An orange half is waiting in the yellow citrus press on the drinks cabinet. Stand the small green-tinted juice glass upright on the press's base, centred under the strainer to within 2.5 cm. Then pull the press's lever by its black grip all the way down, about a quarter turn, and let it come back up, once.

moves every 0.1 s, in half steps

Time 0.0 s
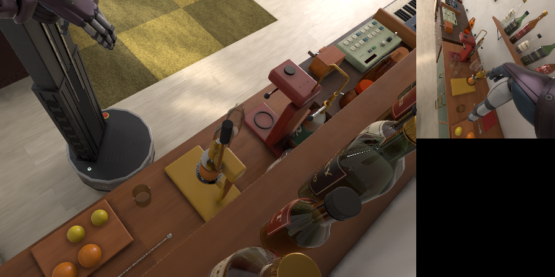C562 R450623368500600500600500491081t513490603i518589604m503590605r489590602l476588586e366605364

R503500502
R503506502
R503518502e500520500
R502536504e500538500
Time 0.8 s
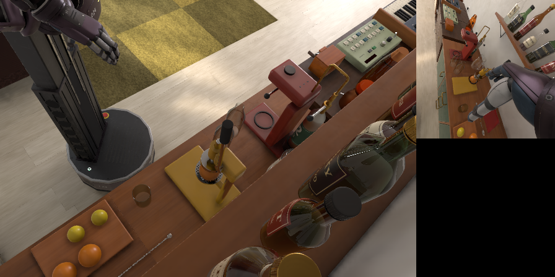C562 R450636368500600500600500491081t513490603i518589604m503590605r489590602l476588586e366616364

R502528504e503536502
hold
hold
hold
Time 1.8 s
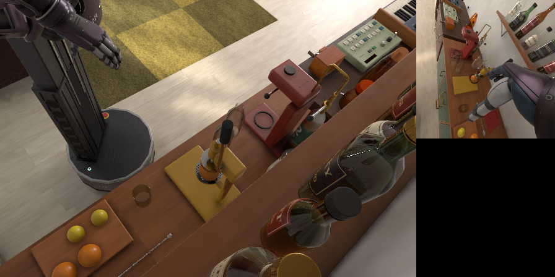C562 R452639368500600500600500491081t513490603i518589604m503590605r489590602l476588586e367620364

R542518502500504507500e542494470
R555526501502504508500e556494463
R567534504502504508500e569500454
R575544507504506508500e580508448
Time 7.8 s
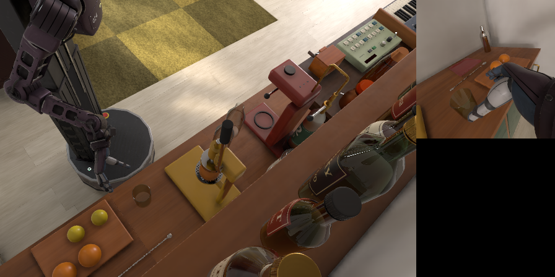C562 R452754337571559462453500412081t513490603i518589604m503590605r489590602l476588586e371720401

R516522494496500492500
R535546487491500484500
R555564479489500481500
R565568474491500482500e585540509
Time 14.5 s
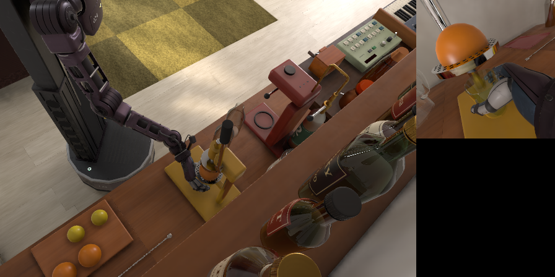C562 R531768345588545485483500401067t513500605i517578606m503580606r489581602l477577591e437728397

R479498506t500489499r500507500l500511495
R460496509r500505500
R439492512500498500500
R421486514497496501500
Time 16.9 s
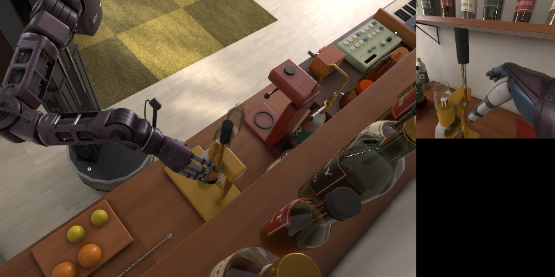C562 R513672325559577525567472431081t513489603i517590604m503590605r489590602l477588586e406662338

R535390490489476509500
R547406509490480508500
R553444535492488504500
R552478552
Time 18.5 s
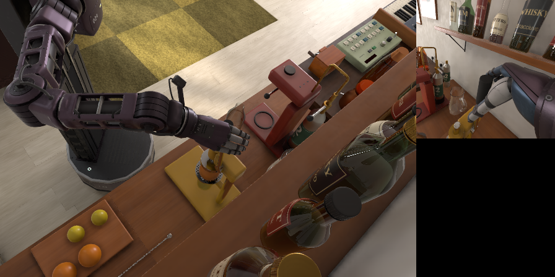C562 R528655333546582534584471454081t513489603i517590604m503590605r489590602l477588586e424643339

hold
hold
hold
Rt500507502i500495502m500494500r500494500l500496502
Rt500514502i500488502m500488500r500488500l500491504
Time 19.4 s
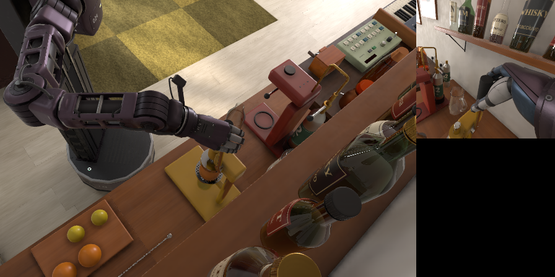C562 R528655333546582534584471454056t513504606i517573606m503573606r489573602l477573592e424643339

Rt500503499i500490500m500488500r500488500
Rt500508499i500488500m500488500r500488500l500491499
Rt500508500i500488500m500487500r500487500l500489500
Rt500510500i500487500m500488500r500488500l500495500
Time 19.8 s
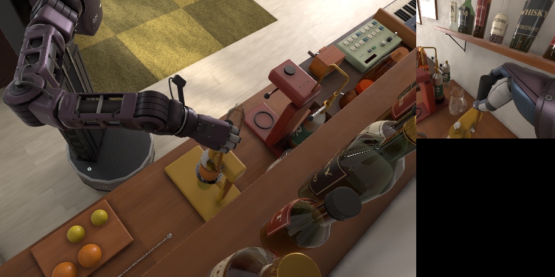C562 R528655333546582534584471454034t513511605i517559606m503557606r489558603l477556592e424643339

Rt500511500i500493500m500494500r500494500l500495500
Rt500513499i500494499m500500499r500496499
Rt500511499i500497499m500500499r500497500l500496500
Rt501510497i500491497m500493497r500493500l500494500
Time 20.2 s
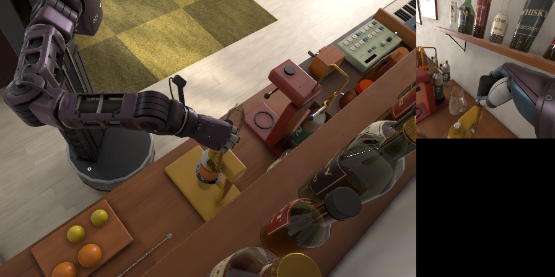C562 R528655333546582534584471454020t512521605i518553606m503554606r489550602l477551592e424643339

Rt502518494i499485495m501488496
hold
R494498506498500499500t502520494i499486496m501489497r500497500l500497500
R483502518491500492500t503523492i500485494m500489496
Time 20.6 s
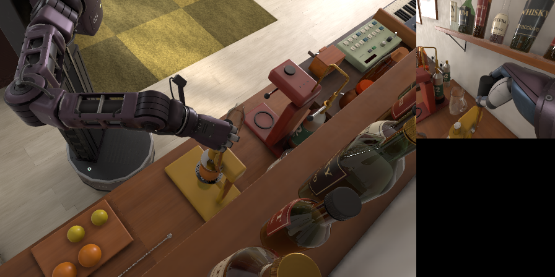C562 R528655333546582534584471454018t512520604i517551606m504551606r489544602l477546592e424643339

R472506532483500486500t503526491i500484494
R459512547476500479500t503529489i499483492m501487494
R453518556471500476500t503528489i498483493
R452524557468500472500
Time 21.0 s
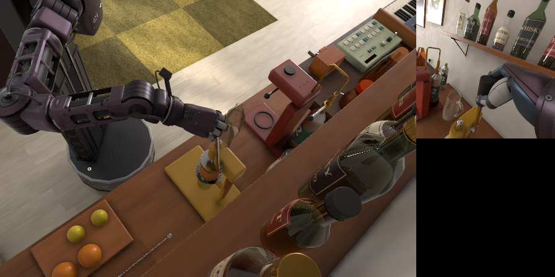C562 R522657340556580521580454460017t513521604i520549605m504551606r489543603l477545592e414652337

R453528556468500472500t503527490i497484493
R456534555468500472500t502526491i495485494e445562507
R457538553467500473500t502525492m499488495e449564512
R457544551467498473500t502524492i496486494e453564517
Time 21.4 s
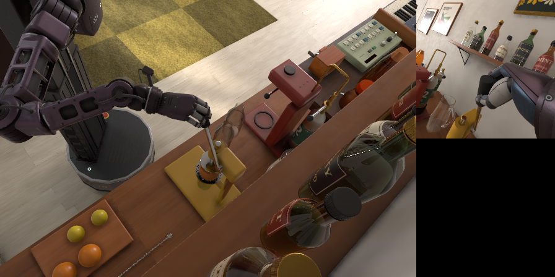C562 R514663350571571504569433473017t513522604i518550606m504552606r489543603l477545592e404665338

R460550546470498473500t503522493e454576522
R461554541470498473500t504521493i499486494
R465558539470500473500t504520494i499486495
R468562534470500473500
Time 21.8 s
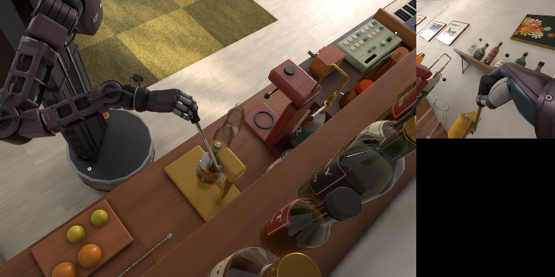C562 R507673359583555490555417490017t512522604i517551606m502552606r489543603l477545592e395682344

R470566531470500473500t504521493i499485494r500500499
R474568528468500472500
R476570525467500473500
R479574520469500475500
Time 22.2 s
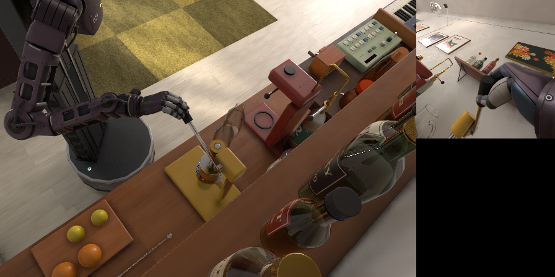C562 R502684364591535481538408510017t512521604i517551606m502552606r489543602l477545592e389708362

R483576515469500475500
R488578511469502475500
R490574508472500477500
R493562503479500481500
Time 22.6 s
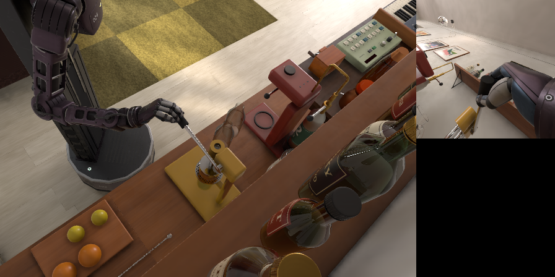C562 R500697367596514475522407530017t512522604i517551606m502552606r489543602l477545592e393728393

R497546501486500486500
R498530499493500493500m502486493r501497499
hold
Rt503523491i500481493m502486494
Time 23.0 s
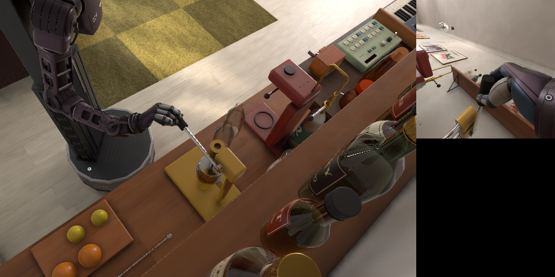C562 R499701367596506474515408537017t512524603i516554606m502554607r489545603l477545592e398731400

Rt503524490i500479492
Rt503525490r501495498
R501502498507500504500
R502478494517500514500
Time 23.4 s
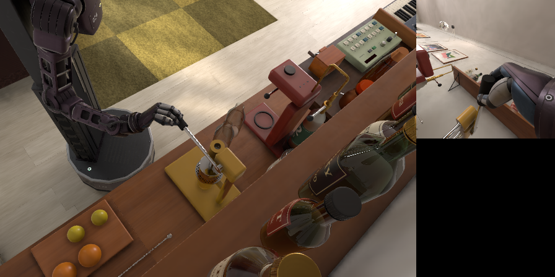C562 R500701367596509474518408534017t512524603i516553606m503555607r489545603l477545592e397731400

R504452491526500519500
R506434487531500523500
R509430482532500524500i500482494
R513430480534500525500
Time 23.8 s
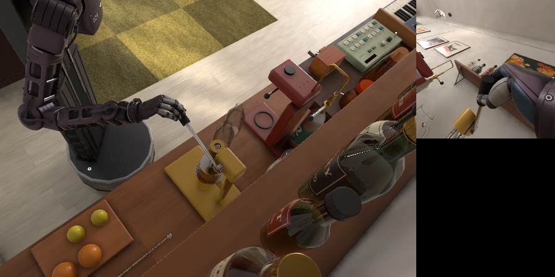C562 R501689365593529478533407516017t512524604i517552606m503554607r489544602l477545592e389719375

R516432477534500525500e505360345
R519434474533500527500t503525490m501487495r501497499e517356370
R523438469533500527500t503524491i499483493m501488495e526360400
R525440466533500527500t503523492i499484494
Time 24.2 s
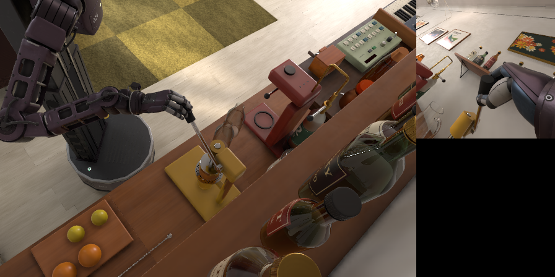C562 R505677361586550487549413496017t512523604i517552606m503554607r490544602l477545592e392691349

R527442463533502527500t502522492m500489496
R531444461533502527500
R533448457533502527500
R535452454534502525500i499485495m501489496
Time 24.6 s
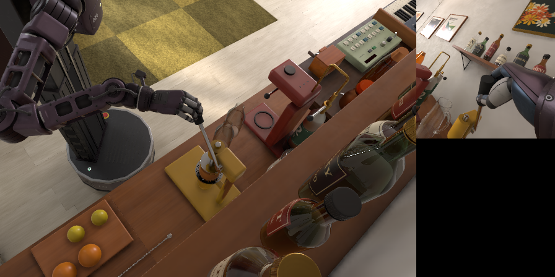C562 R511666354575566499564426479017t512523604i517552606m502553607r490544603l477545592e399670340

R537456452534502525500
R539460449533502527500
R542464448533500527500t503521493
R543470447531500525500
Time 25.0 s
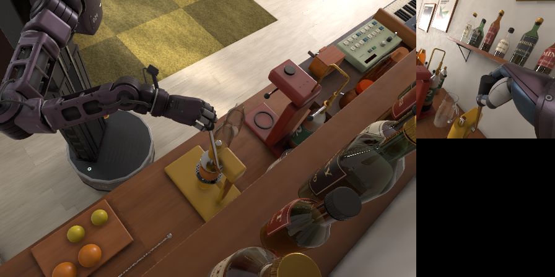C562 R519659345562577515576445465017t512523604i517552606m503553607r490544603l477545592e408658337

R543474447532502524500
R543480447531502525500t502520493i499487495m501490496r500498499
R538484453529502522500
R530490462522502517500
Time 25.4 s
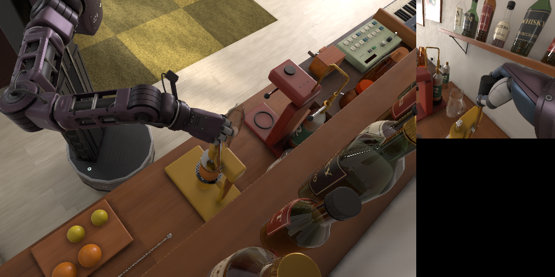C562 R526656336549582530583466456017t512522604i517551606m503553607r489544602l477545592e420648338

R518494476515502510500t503523491i500486495
R507496490t503524491
Rt503525491
Ri498485494
hold
Rt502519494i498489496m500492497r500499500
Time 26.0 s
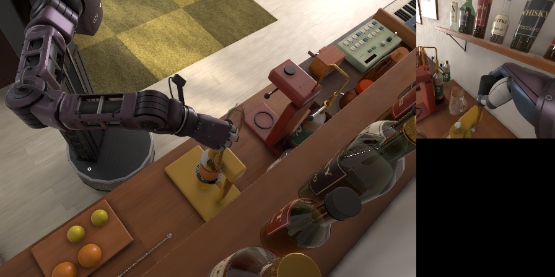C562 R528655333546582533584471454017t512522604i518551606m503553607r489544602l477545592e424645339

R497498501t501507499i500496499m500497499
R496498499t500499500i501501500m500501500r500501500l500501500
Rt500497500i501503500m500503500r500504500l500504500
R494498498t500495500i501504500m500505500r500507500l500505500
R487496487500500500500t500485500i500517499m501513498r500521500l500522500
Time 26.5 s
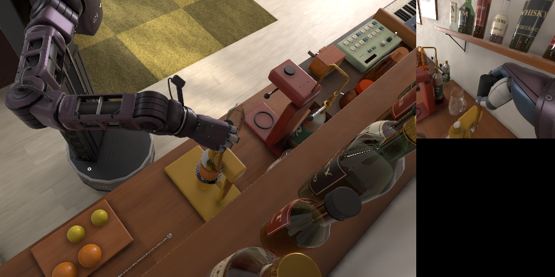C562 R528655332547582533584471454027t512518604i519557606m503558607r489549602l477549592e424645339

R480492472t500476500i500529497m501524498r500532500l500533498
R469490456t501474499i498533497m500529499r501533501l498530496
R458490448i498518498m500521499r501520500l501516495
R441492448r500512499l501508496
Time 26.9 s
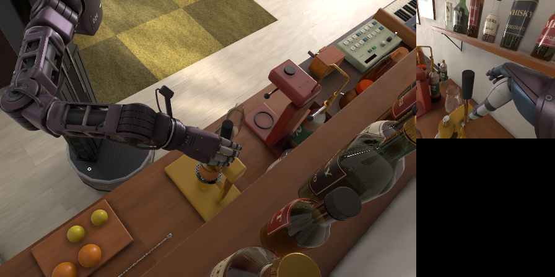C562 R521654323547582534584471454081t513490603i518589604m503588605r490584603l476582589e421646338

R425492457i500499500r500507498l501507496
R417494476m500501500r500505499
R420496495
R432498505
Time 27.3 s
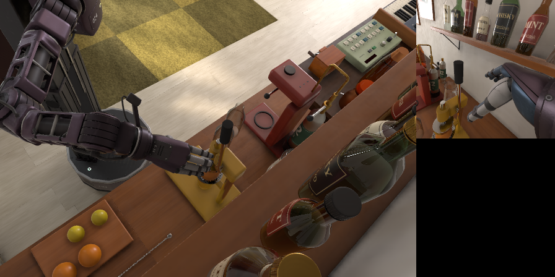C562 R505653318547582533584470454081t513489603i518586605m503590605r490590602l477587586e412654337

R447498508
R469500506
hold
hold
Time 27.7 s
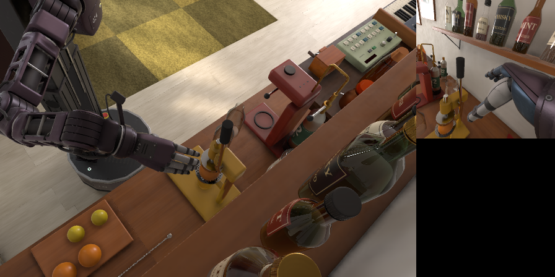C562 R500653319547582533584471454081t513489603i518586605m503590605r490590602l477587586e407659337

hold
hold
hold
hold
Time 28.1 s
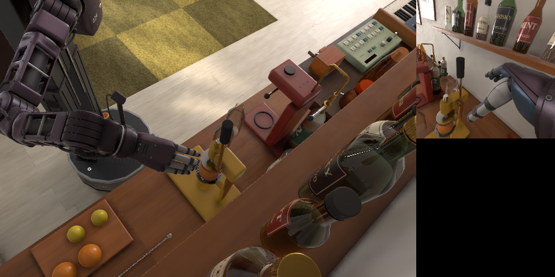C562 R500653319547582534584471454081t513489603i518586605m503590605r490590602l477587586e407658337

hold
hold
hold
hold
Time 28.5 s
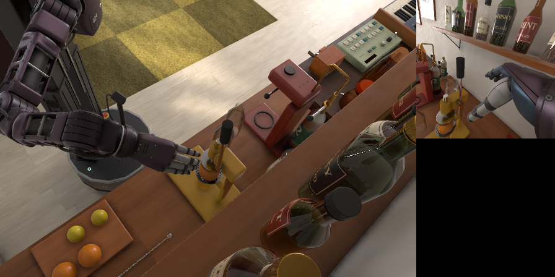C562 R500653319547582534584471454081t513489603i518586605m503590605r490590602l477587586e407658337

hold
hold
hold
hold
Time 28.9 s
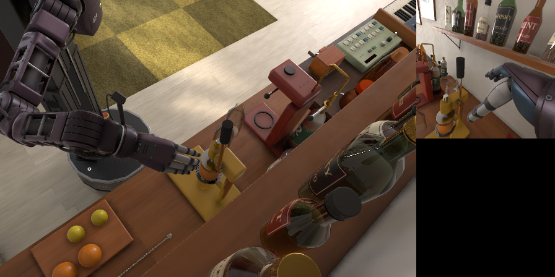C562 R500653319547582534584471454081t513489603i518586605m503590605r490590602l477587586e407658337

hold
hold
hold
hold
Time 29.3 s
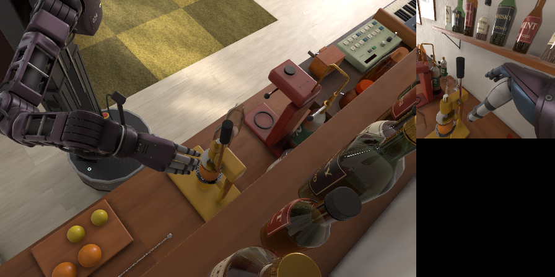C562 R500653319547582534584471454081t513489603i518586605m503590605r490590602l477587586e407658337

done
